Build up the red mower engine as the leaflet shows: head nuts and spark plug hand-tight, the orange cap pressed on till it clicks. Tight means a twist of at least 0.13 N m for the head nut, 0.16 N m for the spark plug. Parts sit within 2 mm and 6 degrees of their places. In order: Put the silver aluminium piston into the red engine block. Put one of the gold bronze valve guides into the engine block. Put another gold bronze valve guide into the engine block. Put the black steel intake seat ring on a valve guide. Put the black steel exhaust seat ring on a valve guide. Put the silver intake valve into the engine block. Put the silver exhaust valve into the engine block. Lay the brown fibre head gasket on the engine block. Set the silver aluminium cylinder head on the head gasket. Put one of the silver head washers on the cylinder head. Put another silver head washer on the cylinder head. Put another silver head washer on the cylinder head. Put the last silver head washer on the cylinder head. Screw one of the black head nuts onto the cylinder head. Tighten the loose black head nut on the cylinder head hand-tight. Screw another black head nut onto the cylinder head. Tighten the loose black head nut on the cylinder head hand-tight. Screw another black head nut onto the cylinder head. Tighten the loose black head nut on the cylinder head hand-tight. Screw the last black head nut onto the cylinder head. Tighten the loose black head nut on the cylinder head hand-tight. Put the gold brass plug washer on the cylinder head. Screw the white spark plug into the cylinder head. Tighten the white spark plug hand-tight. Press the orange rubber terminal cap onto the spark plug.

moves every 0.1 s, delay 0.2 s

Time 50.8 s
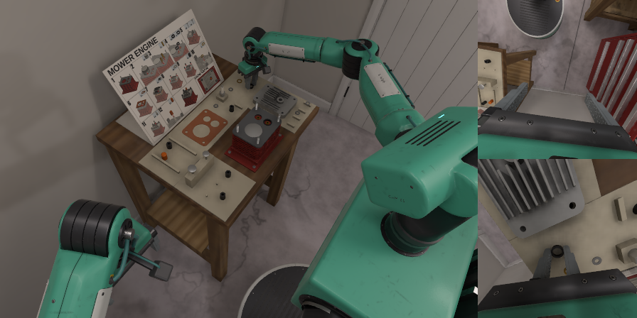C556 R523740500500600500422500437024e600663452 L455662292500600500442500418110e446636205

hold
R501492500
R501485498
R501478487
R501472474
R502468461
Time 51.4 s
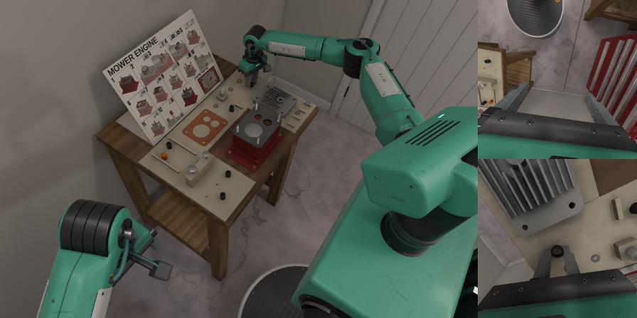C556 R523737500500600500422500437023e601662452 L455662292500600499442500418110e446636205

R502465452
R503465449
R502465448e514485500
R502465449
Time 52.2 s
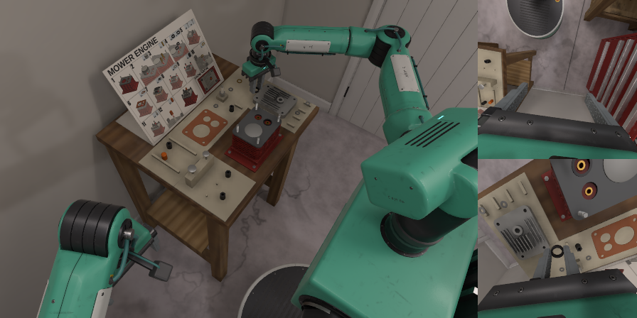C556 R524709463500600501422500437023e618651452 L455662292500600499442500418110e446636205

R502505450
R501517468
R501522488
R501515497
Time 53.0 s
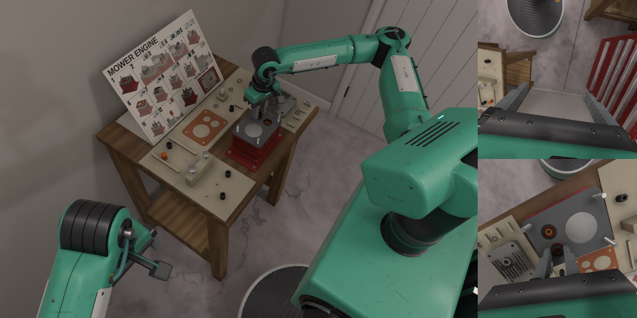C556 R525712437500600500422500437023e618652452 L455662292500600499442500418110e446636205

R500503500
R501504499
R501503499
R501503499
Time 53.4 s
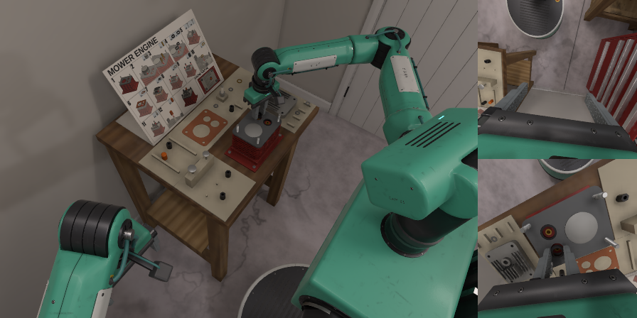C556 R525712437500600500422500437023e617653452 L455662292500600500442500418110e446636205

R501503499
hold
hold
hold
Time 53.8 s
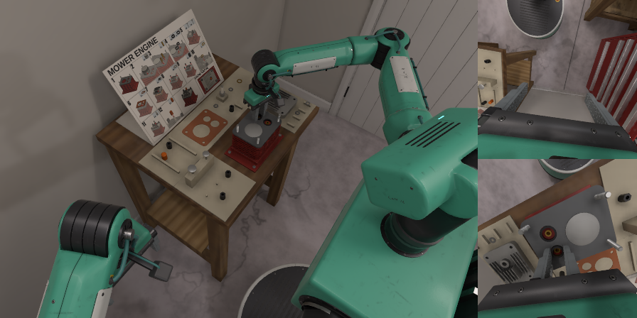C556 R526714437500600500422500437023e617653452 L455662292500600500442500418110e446636205

R501499500500500500514
R501499500500500500508
hold
hold
hold
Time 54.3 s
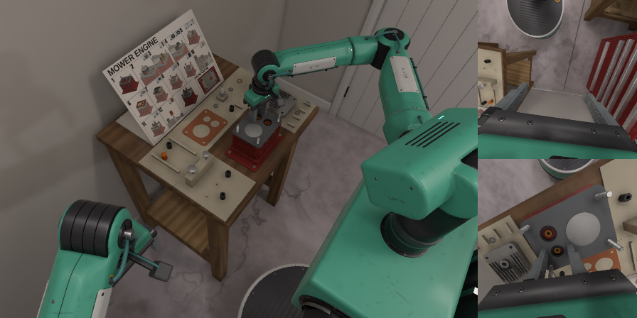C556 R526714437500600500422500437038e618653452 L455662292500600500442500418110e446636205

hold
R500493499e497493501
R499486498e496492501
R491481490501499500500
R481481481501499500511
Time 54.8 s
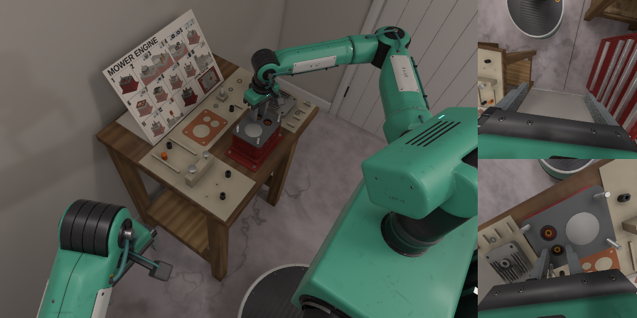C556 R525712437500600500422500437031e617652452 L455662292500600499442500418110e446636205

R469482472500499500500
R461486465500498500500
R458493462500498500500
R457499461500498500500e444496494
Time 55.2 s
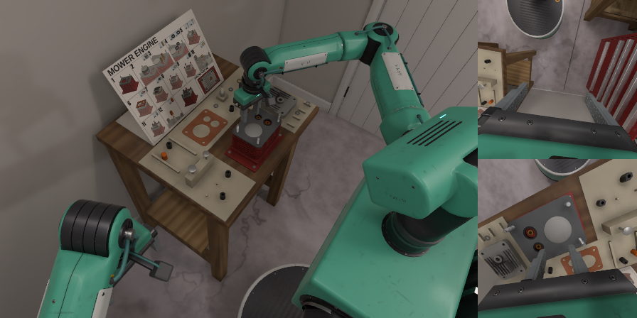C556 R515705427500600500423500436042e607650452 L455662292500600499442500418110e446636205

R458505461500498500500
R459508463500498501500
R460512463499498501500
R460515463500498501500
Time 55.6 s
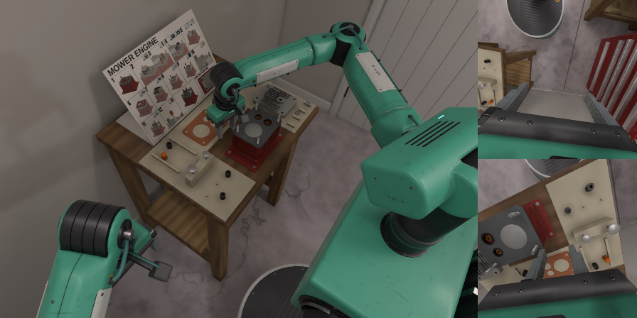C556 R498705412501600501425501433042e583648450 L455662292500600499442500418110e446636205

R460515464500498501500
R463515466500498500500
R474515476
R486514486500499501500
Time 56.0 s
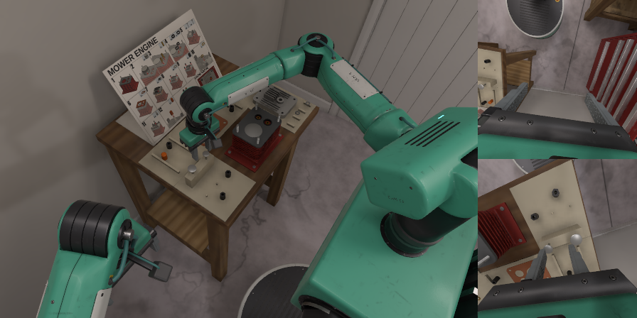C556 R478712394501600500428501431042e561652442 L455662292500600500442500418110e446636205

R495508495
hold
R502499500
hold
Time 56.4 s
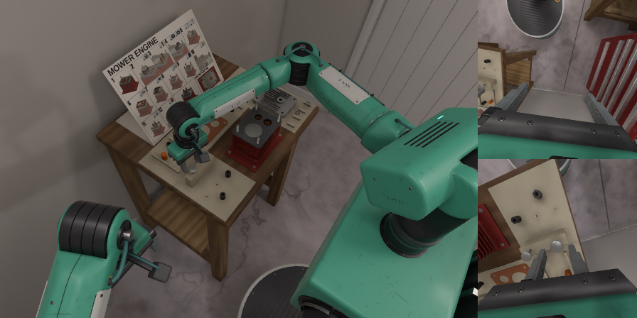C556 R471717388501600500428501430042e551656436 L455662292500600500442500418110e446636205

R501499500
hold
R502499501
R502499502
hold
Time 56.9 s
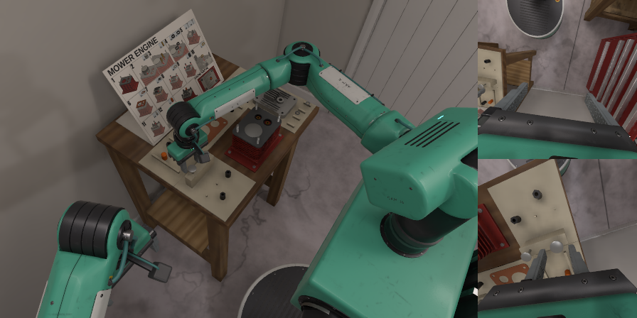C556 R471717388500600500428500430042e551656436 L455662292500600500442500418110e446636204

hold
hold
R498490503
R495479507
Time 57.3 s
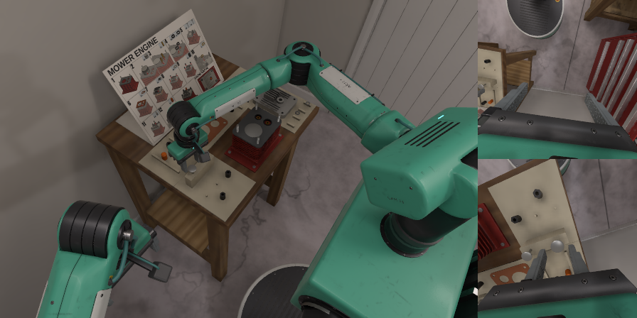C556 R472717389500600500428500430042e552656436 L455662292500600500442500418110e446636205

R492470510
R490466512e496480497
R490468511
R494478508
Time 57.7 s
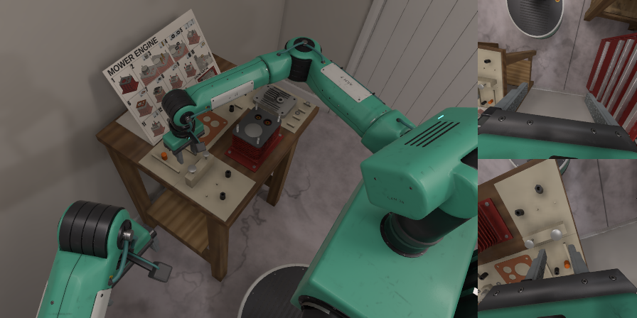C556 R468708392500600500428500430042e551652436 L455662292500600500442500418110e446636205

R498488504
hold
hold
hold
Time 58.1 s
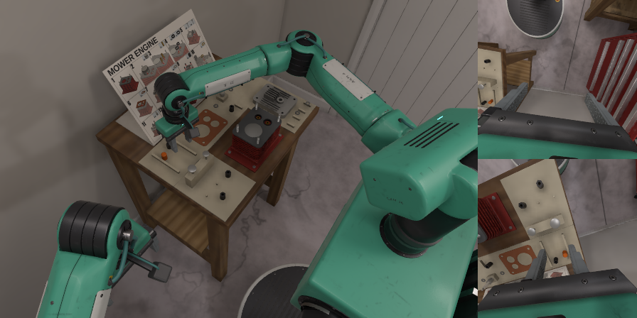C556 R465699395500600500428500430042e550646435 L455662292500600500442500418110e446636205

hold
hold
R502500500
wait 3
R505508497
R509518492
R512528489
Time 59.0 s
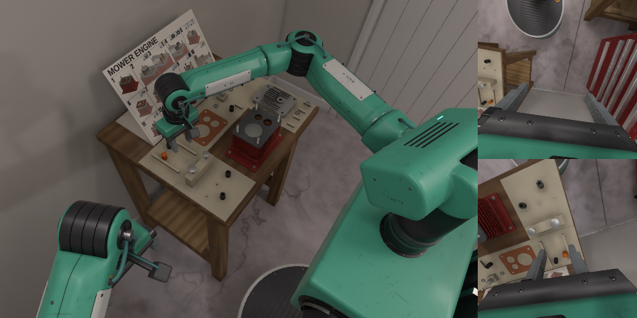C556 R466700395500600500428500430042e550646435 L455662292500600500442500418110e446636205

R514532487
R512529489
R509521492
R505510496
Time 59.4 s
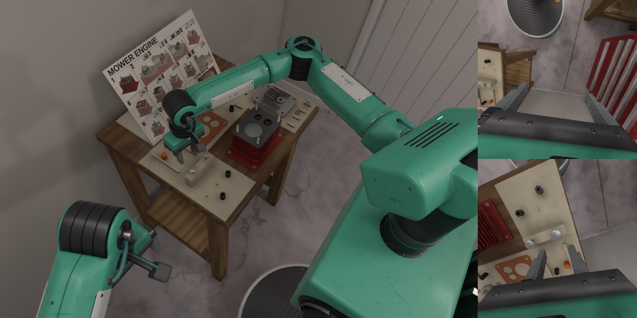C556 R470711390500600500428500430042e551652436 L455662292500600500442500418110e446636205

hold
hold
hold
R501505501
R501510501
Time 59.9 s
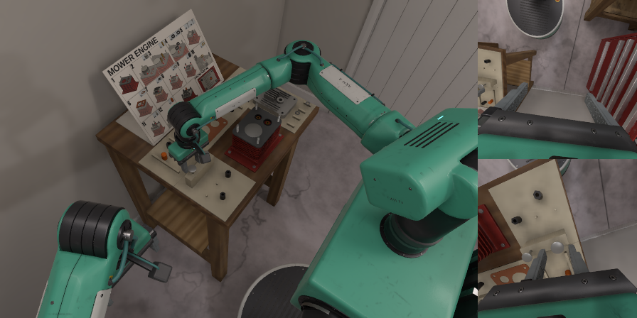C556 R472717388500600500429500430042e552655436 L455662292500600500442500418110e446636205

R501510500
R501507500
R502504500
R502502500
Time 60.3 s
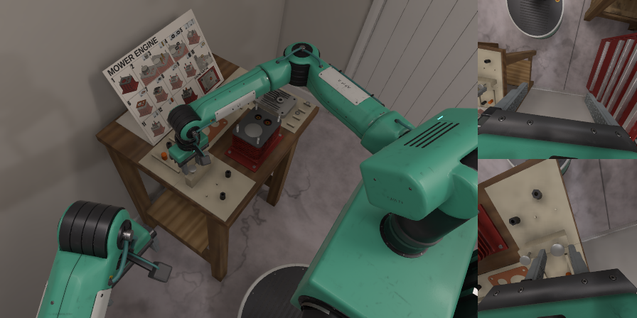C556 R472720388500600500428500430042e551657436 L455662292500600500442500418110e446636205

hold
R501500501
R501500500500500500460
R501499500500500500460
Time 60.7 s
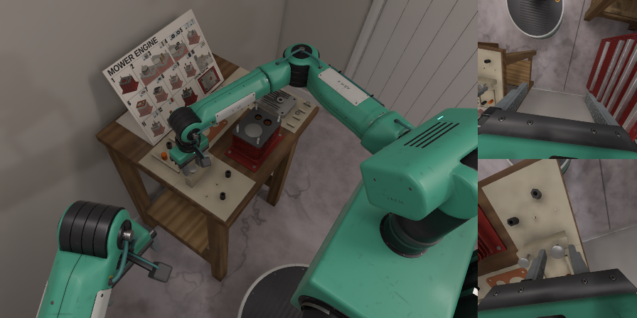C556 R472722388500600500428500430042e551657436 L455662292500600500442500418110e446636205

R502499500500500500461
hold
hold
hold
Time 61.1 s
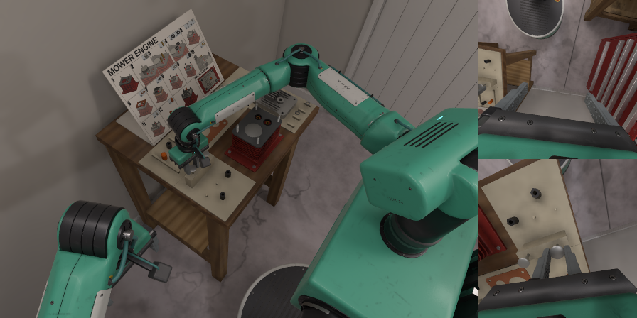C556 R472722388500600500428501430026e551657436 L455662292500600500442500418110e446636205

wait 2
R501492500
R501483500
R502468500
R504457502
R517460511
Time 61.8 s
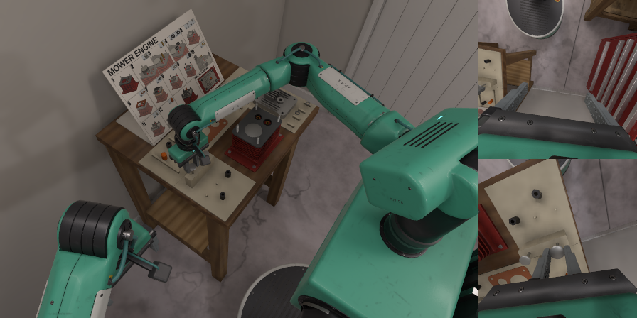C556 R472720388500600500428500430026e551656436 L455662292500600500442500418110e446636205

R532468522
R541475528
R546481530
R546485531e549492518
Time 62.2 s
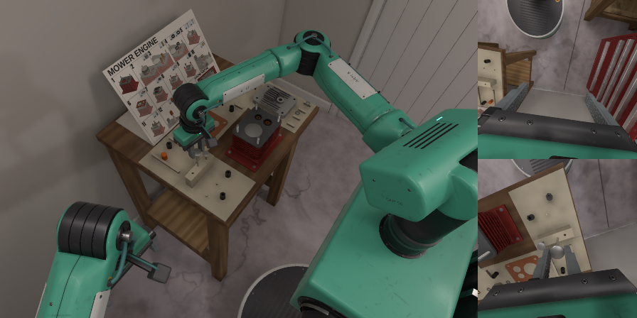C556 R476704391500600500428500430026e559648441 L455662291501600500442500418110e446636205

R546487531
R546490531
R547492532
R548494531
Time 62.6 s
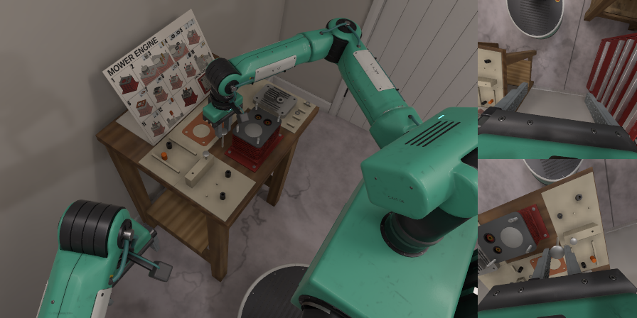C556 R498696407500600500428500430026e581645449 L455662292500600500442500418110e446636205

R548497531
R546498531e555501500
R542499528
R532501521
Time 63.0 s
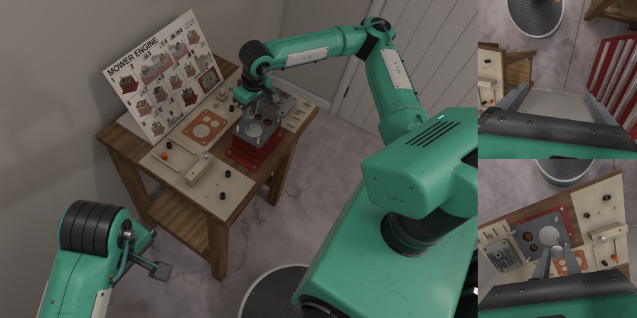C556 R516693419500600500428500430026e606646452 L455662292500600500442500418110e446636205

R521504513
R510503506
hold
hold
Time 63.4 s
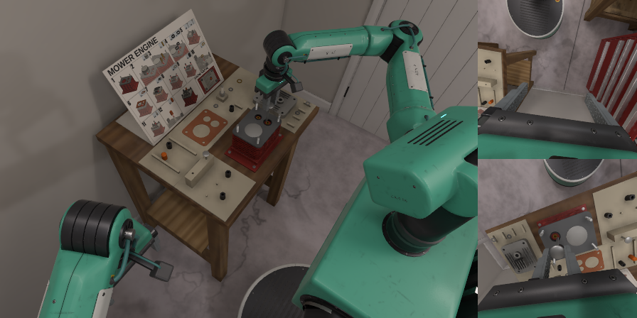C556 R533694431500600500428500430026e623647451 L455662292500600500442500418110e446636204

hold
hold
hold
hold
R500499499
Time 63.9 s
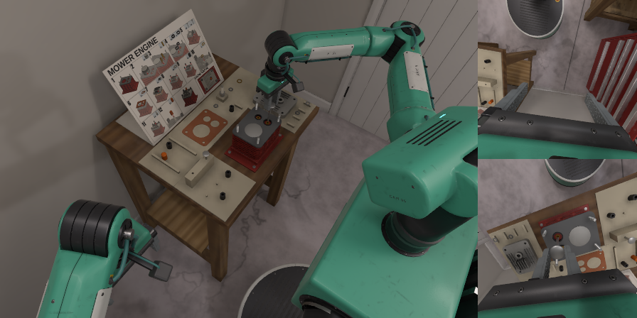C556 R533694431500600500428500430026e624647451 L455662292500600500442500418110e446636205

hold
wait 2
R501501499
R501503499
R501503499
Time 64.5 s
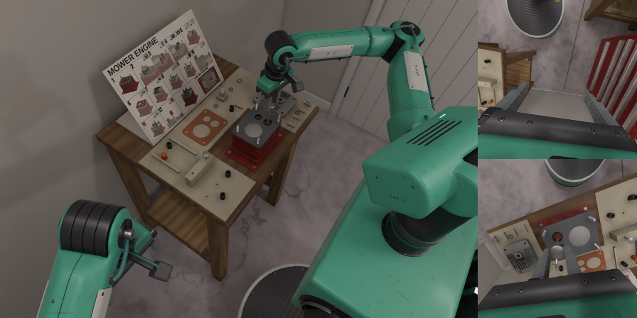C556 R533695431500600500428500430026e624647451 L455662292500600500442500418110e446636205

R501503499
R501504499
R501504499
R501503499
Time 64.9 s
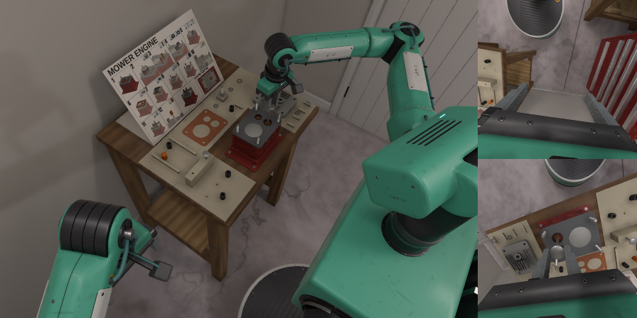C556 R533696431500600500428500430026e624648451 L455662292500600500442500418110e446636205

hold
hold
hold
R501506500
R501514500
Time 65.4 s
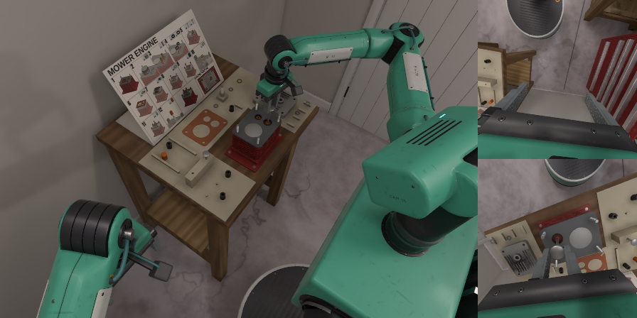C556 R533698431500600500428500430026e624648451 L455662292500600500442500418110e446636205

R501520499
R500522499
R501522499
R501520499500500501500
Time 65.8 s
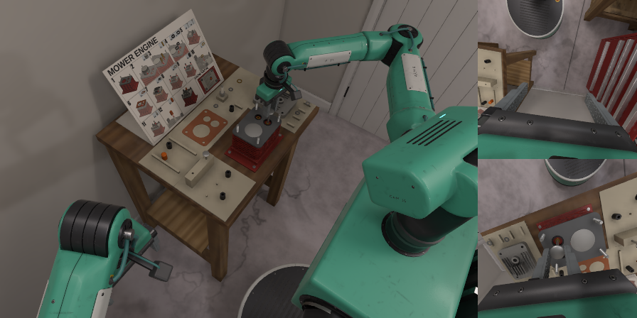C556 R533703431501600500428500430026e624650451 L455662292500600500442500418110e446636205

R501515499
R501510499
R500504500
R500501500500500500515
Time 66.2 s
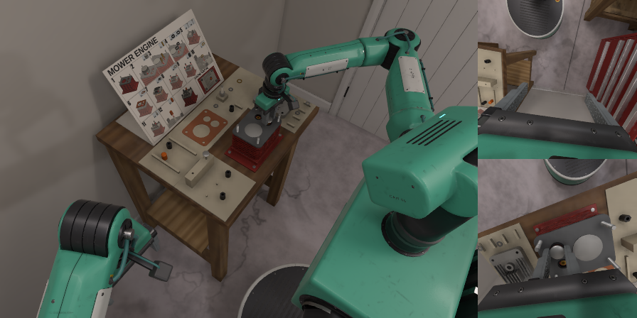C556 R533713431500600500428500430026e625653451 L455662292500600500442500418110e446636205

R501500499500500500509
hold
hold
hold
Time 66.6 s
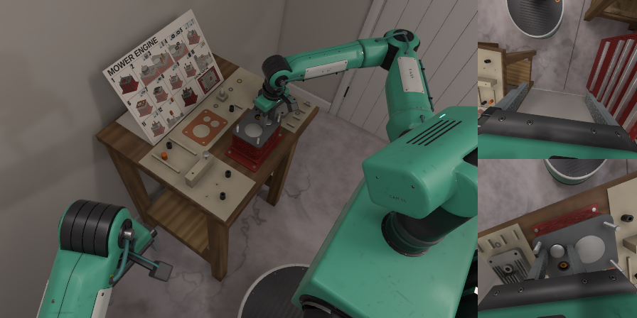C556 R533714431500600500428500430035e624654451 L455662292500600500442500418110e446636205

hold
R500492499
R499485499e496493501
R493477495e489491503
R484473490500500500505e479491503
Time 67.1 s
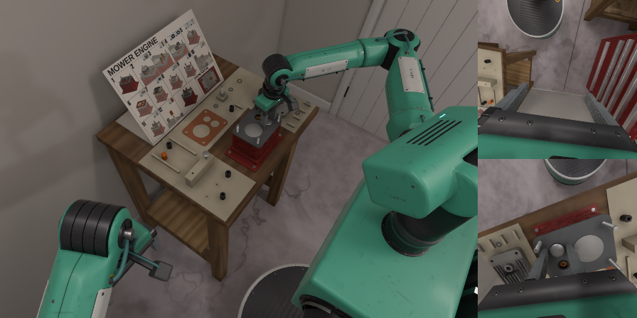C556 R533712431500600500428500430035e624653451 L455662292500600499442500418110e446636205

R467481482e459493505
R454493474500500500497e442498504
R448499470e436500501
R449502471e439500497
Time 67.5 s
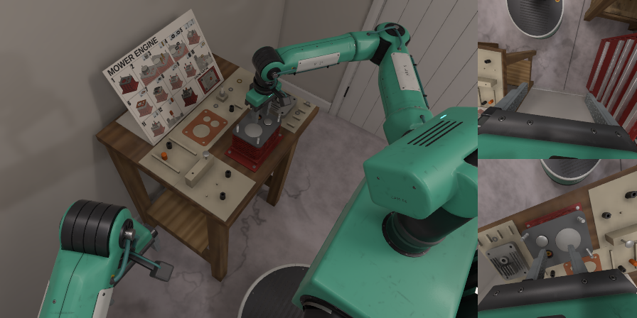C556 R522704425500600500428500430038e615649452 L455662292500600500442500418110e446636205

R449506471e437501492
R451512472
R454518474
R458522477
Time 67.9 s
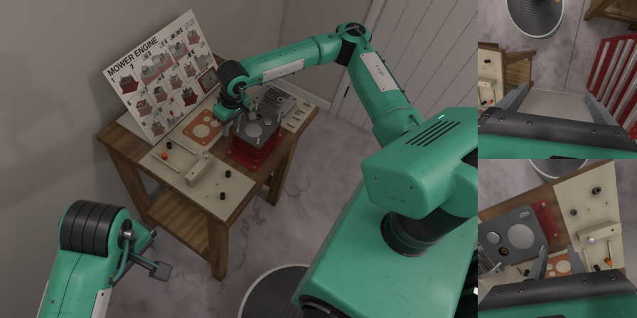C556 R499706412500600500428500430037e588649451 L455662292500600500442500418110e446636205

R469522482
R483519490
R494511497
hold
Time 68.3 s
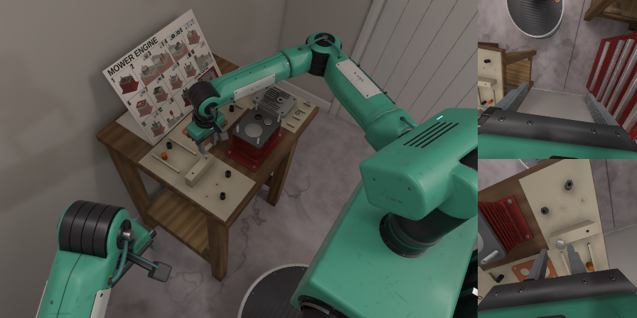C556 R483715403501600500428500430037e567654445 L455662292500600500442500418110e446636205

hold
hold
hold
hold
hold
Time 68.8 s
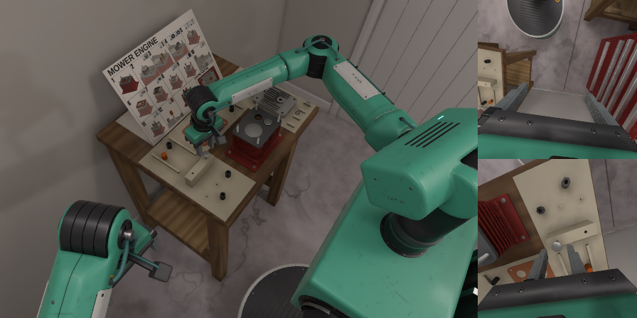C556 R482717403500600500429500430037e566656444 L455662292500600500442500418110e446636205

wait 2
R502505500
R502510500
R502509500
R501507500
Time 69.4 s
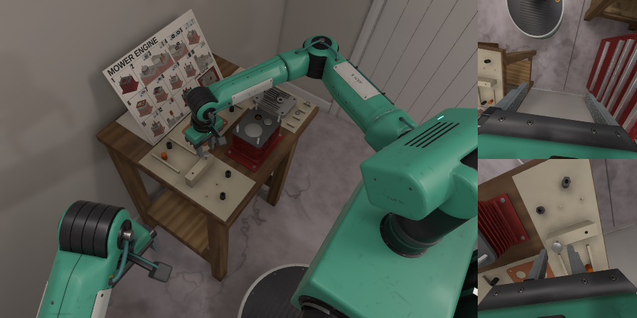C556 R482718403500600500429500430037e566656444 L455662292500600500442500418110e446636205

R501505499
R501503499
hold
hold
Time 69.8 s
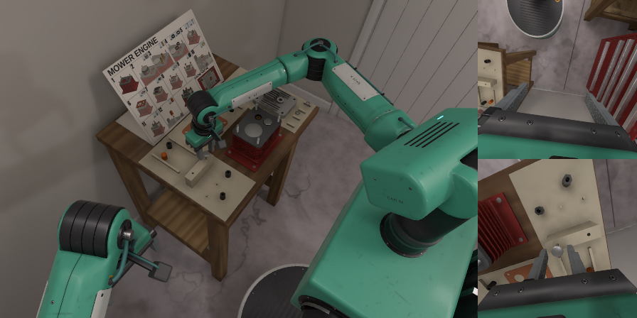C556 R482722403500600500429500430037e566658444 L455662292500600500442500418110e446636205

R502499500500500500463
hold
hold
hold
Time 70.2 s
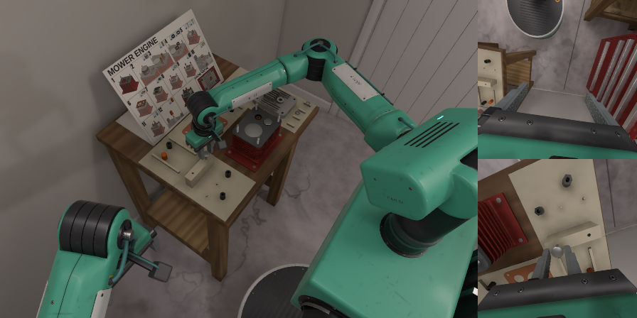C556 R482722402500600500429500430022e566658444 L455662292500600500442500418110e446636205

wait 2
R501493500
R501484500
R501468500
R503456502
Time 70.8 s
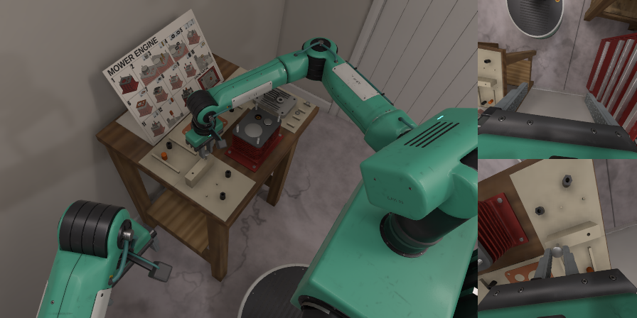C556 R482720403500600500428500430021e566658444 L455662292500600500442500418110e446636205

R514455510e513477505 Le499500501
R526460519e525479509
R534463525e535482511
R537467527
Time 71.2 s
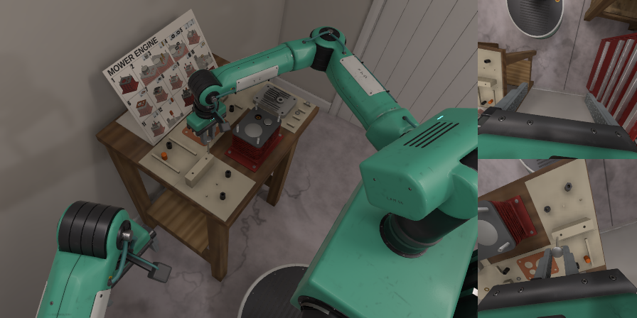C556 R486703406500600500428500430021e569650445 L455662291501600500442500418110e446636205

R537468528
R537472528
R540486530
R543501532
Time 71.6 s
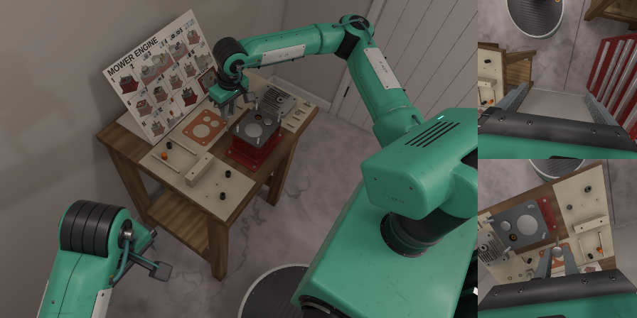C556 R501688418499600500428499430021e586643450 L455662292500600500442500418110e446636205

R542512532
R538516529e542508500
R529515522e530505498
R518512513 Le500498502
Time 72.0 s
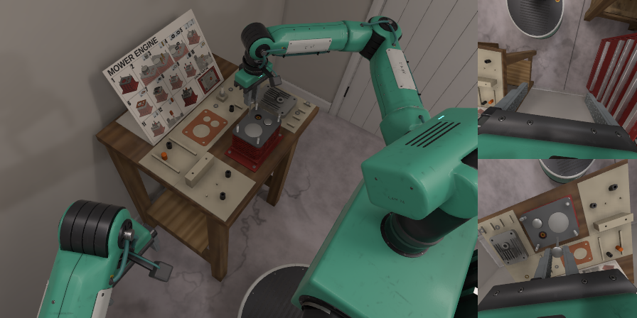C556 R519690432500600499428499430021e607645452 L455662292500600500442500418110e446636205

R508507505
R502501500
R501500499
hold
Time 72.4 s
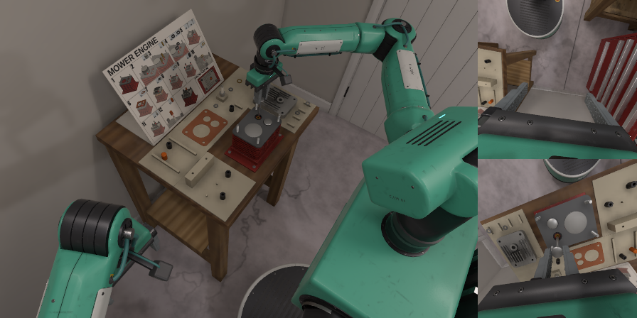C556 R525694437500600500428500430021e618646452 L455662292500600499442500418110e446635204

hold
hold
hold
R500499498
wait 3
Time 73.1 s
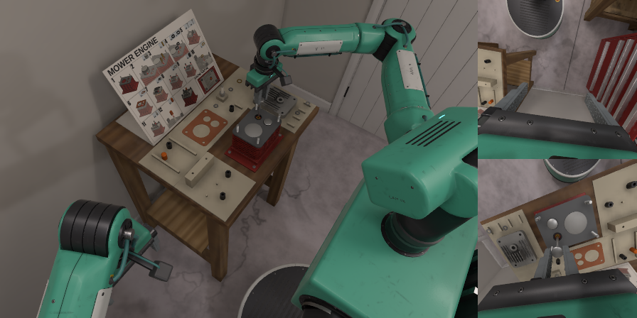C556 R525694437500600500428500430021e618646452 L455662292500600500442500418110e446636204

R501501500
R501503500
R501503500
R501503499
R501504499
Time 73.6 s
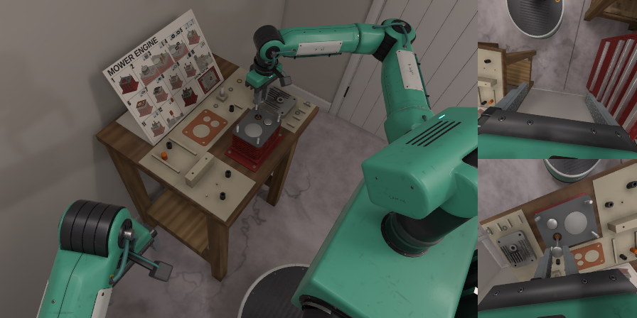C556 R525695437500600500428500430021e617646452 L455662292500600500442500418110e446636204

R501505499
hold
hold
hold
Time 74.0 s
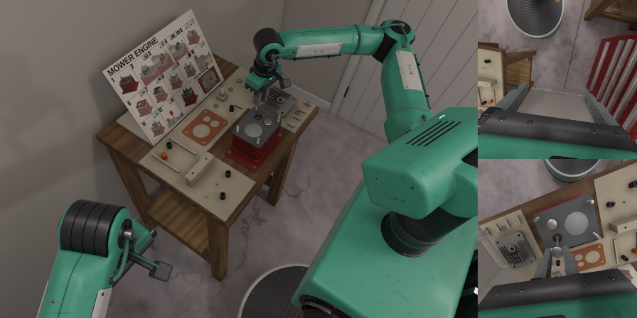C556 R525697437500600500428500430021e618647452 L455662292500600500442500418110e446636204

R501507499
R501515499
R501520500
R501522500
